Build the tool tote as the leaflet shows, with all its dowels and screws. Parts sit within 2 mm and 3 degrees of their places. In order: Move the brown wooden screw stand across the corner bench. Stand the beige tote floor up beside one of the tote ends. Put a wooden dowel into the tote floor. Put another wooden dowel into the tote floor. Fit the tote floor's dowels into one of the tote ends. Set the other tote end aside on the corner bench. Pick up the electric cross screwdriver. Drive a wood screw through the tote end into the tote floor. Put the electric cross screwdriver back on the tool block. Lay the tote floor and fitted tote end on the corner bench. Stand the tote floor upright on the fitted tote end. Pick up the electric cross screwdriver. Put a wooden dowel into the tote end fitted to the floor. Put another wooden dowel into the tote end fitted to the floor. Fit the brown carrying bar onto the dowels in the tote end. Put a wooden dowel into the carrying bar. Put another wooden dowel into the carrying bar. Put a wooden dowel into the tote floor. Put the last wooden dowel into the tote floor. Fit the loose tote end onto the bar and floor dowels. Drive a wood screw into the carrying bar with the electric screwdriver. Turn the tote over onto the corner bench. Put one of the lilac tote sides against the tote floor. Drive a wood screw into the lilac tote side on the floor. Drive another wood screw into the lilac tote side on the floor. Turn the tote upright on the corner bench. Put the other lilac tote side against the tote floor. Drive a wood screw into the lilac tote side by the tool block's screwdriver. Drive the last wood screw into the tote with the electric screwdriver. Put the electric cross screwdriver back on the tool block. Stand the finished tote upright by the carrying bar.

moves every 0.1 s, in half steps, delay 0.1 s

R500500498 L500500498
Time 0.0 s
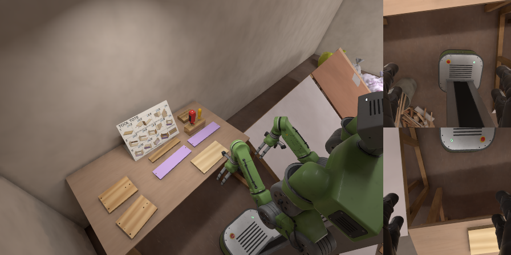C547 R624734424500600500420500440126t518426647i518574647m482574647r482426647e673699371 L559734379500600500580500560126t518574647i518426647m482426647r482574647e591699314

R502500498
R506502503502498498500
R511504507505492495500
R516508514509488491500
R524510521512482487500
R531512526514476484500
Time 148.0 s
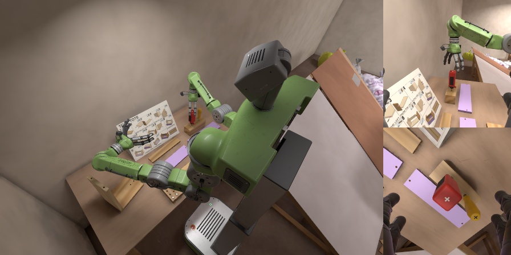C547 R503719507500600500500500600126t519429646i518571647m482571646r482432647e547677446 L431683416555499583583500445126t518588638i518412638m482412638r482588637e470673342

Rt500503500i500489500m500488500r500512500
Rt500505500i500490500m500488500r500511500
Rt500510500i500489500m500488500r500512500
Rt500510500i500489500m500488500r500512500
Rt500510500i500489500m500488500r500512500
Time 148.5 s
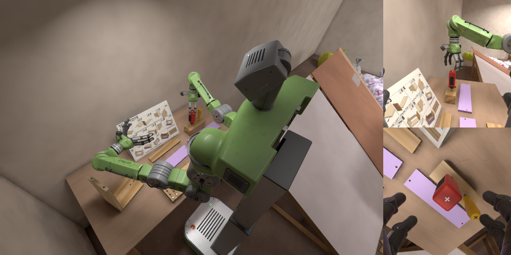C547 R503719507500600500500500600100t519439647i518554647m482553647r482449647e547677446 L431683416555499583583500445126t518588638i518412638m482412638r482588637e470673342

Rt500509500i500489500m500488500r500512500
Rt500509500i500489500m500488500r500505500
Rt500509500i500490500m500495500r500505500
Rt500510500i500495500m500495500r500504500
Rt500510500i500496500
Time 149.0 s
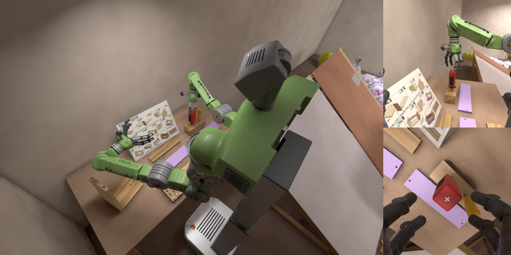C547 R503719507500600500500500600070t519453647i518539647m482539647r482461647e547677446 L431683416555499583583500445126t518588638i518412638m482412638r482588637e470673342

Rt500509500r500502500
Rt500504499i500489498m500490498r500510498
Ri500499500m500499500r500501500
Rt500502500i500501500r500499500
R502500500
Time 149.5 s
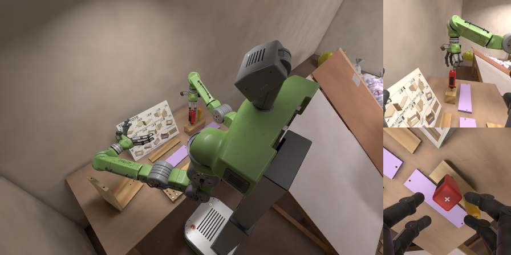C547 R503719507500600500500500600054t519462646i518532646m482533646r482468646e547677446 L431683416555499583583500445126t518588638i518412638m482412638r482588637e470673342

R502502500
R502502498m500501500
R502504498
R502504498
R502504498
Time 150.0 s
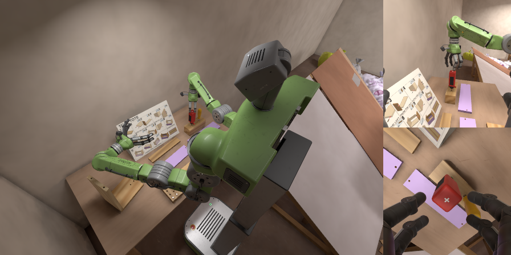C547 R503720507500600500500500600055t519464647i518536647m482536647r482465646e547678446 L431683416555499583583500445126t518588638i518412638m482412638r482588637e470673342

R502504498
R502504498
R502504498
R502504498502498502500
R502512498
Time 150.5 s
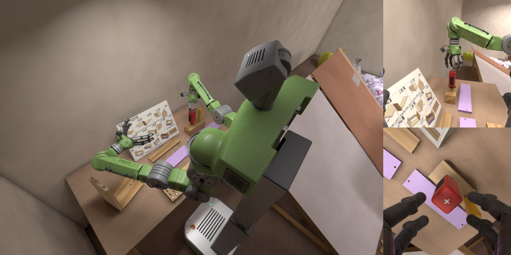C547 R503721507500600500500500600055t519464647i518536647m482536647r482465646e547678446 L431683416555499583583500445126t518588638i518412638m482412638r482588637e470673342

R504522498500500500500
R504538498
R502548500
R502556498
R502556498
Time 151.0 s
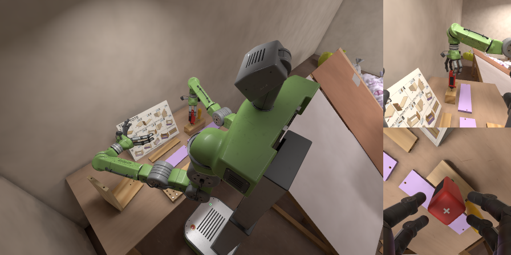C547 R503729507500600500500500600055t519464647i518536647m482536646r482464646e548682445 L431683416555499583583500445126t518588638i518412638m482412638r482588637e470673342

R502558498
R502556498
R502554498
R502552498
R502540498
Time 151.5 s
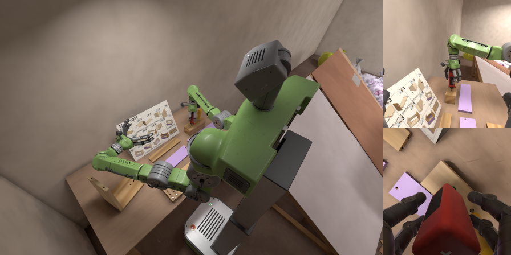C547 R503746507500600500500500600055t519464647i518536647m482536647r482464646e549688444 L431683416555499583583500445126t518588638i518412638m482412638r482588637e470673342

R502524498
R502510500
hold
Re500510500
hold
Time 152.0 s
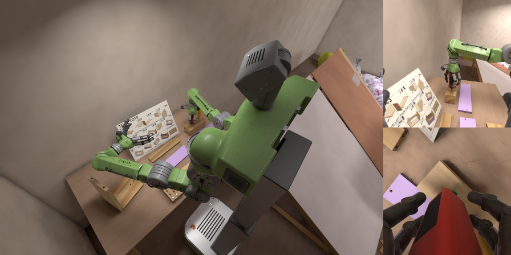C547 R503751507500600500500500600055t519464647i518536647m482536647r482464646e549690444 L431683416555499583583500445126t518588638i518412638m482412638r482588637e470673342

hold
Rt500503500i500497500m500497500r500503500
Rt500505500i500495500m500495500r500505500
Rt500505500
Rt500505500i500495500m500495500r500505500
Rt500506500i500495500m500495500r500505500
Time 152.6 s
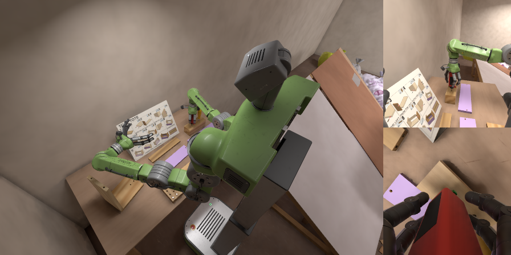C547 R503750507500600500500500600048t519468647i518532647m482532647r482468647e549691444 L431683416555499583583500445126t518588638i518412638m482412638r482588637e470673342

Rt500506500i500495500m500495500r500505500
Rt500506500i500495500m500495500r500505500
Rt500506500i500495500m500495500r500505500
Rt500506500i500495500m500495500r500505500
Rt500506500i500495500m500495500r500505500
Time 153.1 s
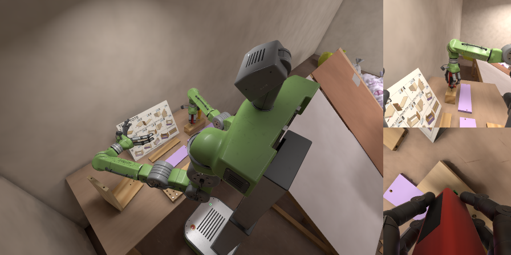C547 R503750507500600500500500600031t519478647i518525647m482525647r482476647e549691444 L431683416555499583583500445126t518588638i518412638m482412638r482588637e470673342

Rt500500499i500495500m500495500r500505500
Rt500500499i500500499m500495500r500505500
Ri500500499m500495500r500505500
Ri500498500m500499500r500501500
Rt500516494i500476491m500479491r500521491
Rt500528487i500461481m500464480r500536480
Rt500529486i500460478m500462477r500538477
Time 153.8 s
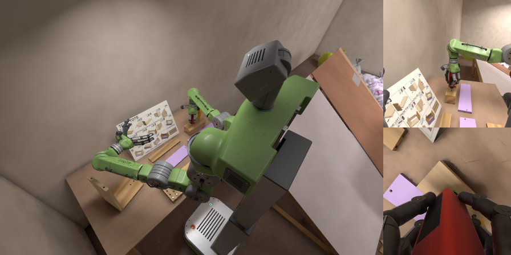C547 R503750507500600500500500600026t519479646i518521647m482519647r482482646e549691444 L431683416555499583583500445126t518588638i518412638m482412638r482588637e470673342

Ri500462479m500464479r500537478
Ri500461478m500463478r500537478
Rt499527486i500460477r500537477
Rm500462477r500538477
Rt498528485i500459475m500461476r500539476
Rt498529485i500458474m500460475r500540475
R500494498t499530484i500457473m500459474r500541474
Ri500456472m500459473r500541473
Rt499531483m500458472r500542472
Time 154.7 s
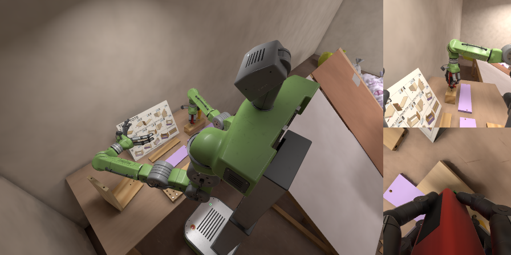C547 R503751507500600500500500600021t519482645i518519646m482516645r482484645e549691444 L431683416555499583583500445126t518588638i518412638m482412638r482588637e470673342

Rt498531482i500455470m500457471r500543471
Rt498532482i500454469r500544470
Rt498532481i500453468m500456469r500544469
R500490498t499533481i500452467m500455468r500545468
R500478498t499534480i500451466m500454467r500546467
R500460498i500451465m500453466r500546466
R502440498
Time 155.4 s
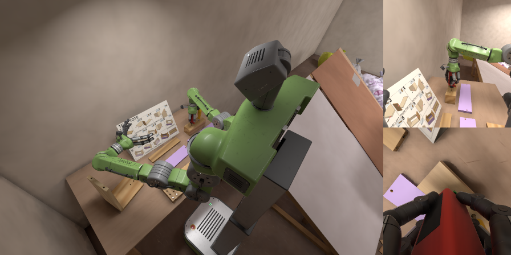C547 R503749507500600500500500600021t520483645i518519646m482516645r482484645e549690444 L431683416555500583583500445126t518588638i518412638m482412638r482588637e470673342

R502424498
R500420498e493474509
R500430498e491476511
R500448500
R502468500
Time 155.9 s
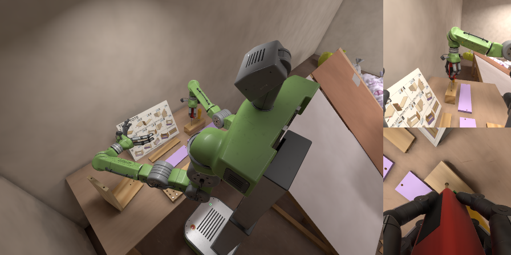C547 R503732507500600501500499600021t520483645i518519646m482516645r482484645e548685445 L431683416555499583583500445126t518588638i518412638m482412638r482588637e470673342

hold
hold
hold
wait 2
R502498496
Rt497534480i501451464m501454466r501547465
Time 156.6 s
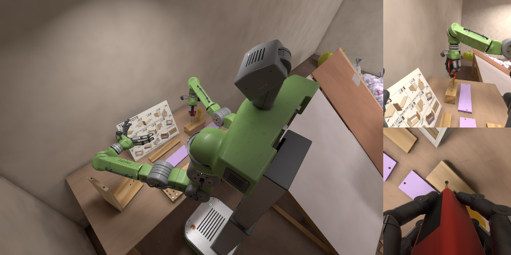C547 R503729507500600500500500600021t520483645i518519646m482516645r482484645e548683446 L431683416555499583583500445126t518588638i518412638m482412638r482588637e470673342

Ri501451464m501454466r501547465
Ri501451464m501454466r501547465
Rt498534480i501451464m501454466r501546466
Ri501451464m501454466r501546466 L504500500500500502500t500498502i500502502m500503502r500500501
Ri501451464m501454466r501546466 L507504511497502506500t500492506i500508506m500509506r500494505
Ri501451464m501454466r501546466 L512512521494502513500t500488508i500512508m500512508r500490507
Ri501451464m501454466r501546466 L516524534491504525500t500488507i500513507m500512507r500488508
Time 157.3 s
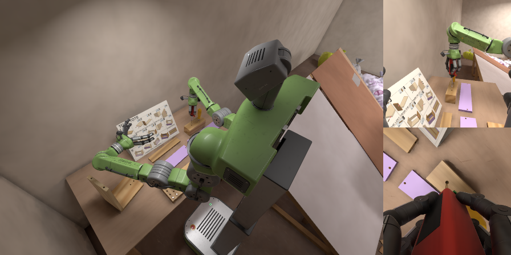C547 R503729507500600500500500600021t520483645i518519646m482516645r482484645e548684445 L431683417556501583583501444126t518586640i518414639m482414640r482587638e470673343

Ri501451464m501454466r501546466 L521536541487506539500t500490504i500514505m500512505r500488506
Ri501451464m501454466r501546466 L525542531484510550500t500492501i500513502m500513502r500488503
Ri501451464m501454466r501546465 L524542515483514556500t500494500i500511500m500511500r500487501
Ri501451464m502454466r502546465 L522538499483518558500i500511500m500511500r500489500
Ri502451464m502454466r502546466 L521536490485522559500t500497500i500511500m500511500r500488500
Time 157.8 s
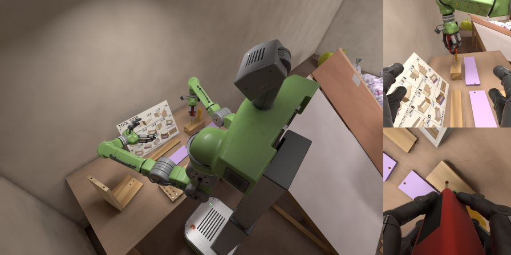C547 R503729507500600500500500600021t520483645i518519646m482516645r482484645e548684445 L436694425556530577574523437119t518569647i518434647m482434647r482568647e472674347

Ri502451464m502454466r502546466 L520536486485528559500t500494500i500512500m500512500r500488500
Ri502451464m502454466r502546466 L518534484485532557500t500490500i500512500m500512500r500488500
Ri502451464m502454466r502546466 L518532482486534555500t500489500i500512500m500511500r500488500
Ri502451464m502454466r502546466 L518532482486536555500t500490500i500512500m500512500r500488500
Ri502451463m502454466r502546465 L518532480486540553500t500491500i500512500m500512500r500488500
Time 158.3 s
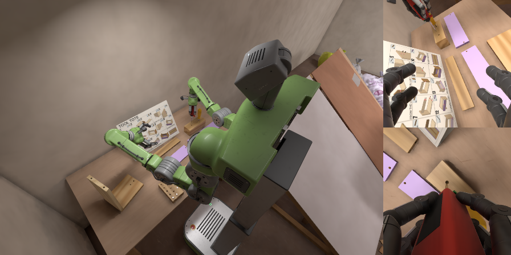C547 R503729507500600500500500600021t520483645i518519646m482516645r482484645e548683446 L440704421548566557538543418091t518558647i518451647m482451647r482551647e478675349

Ri502451463m502454466r502546465e498496502 L516532480486544551500t500491500i500512500m500512500r500488500e520520514
Ri502451463m502454466r502546465 L517530478486546547500t500490500i500505500m500505500r500490500
Ri502451463m502454466r502547465 L517528478486546547500t500490500i500505500m500505500r500495500e527512509
Ri502451463m502454466r502547465 L515526478485548545500t500490500m500504500r500496500e532502504
Ri502451463m502454466r502546465 L515528478485550543500t500489500e534504502
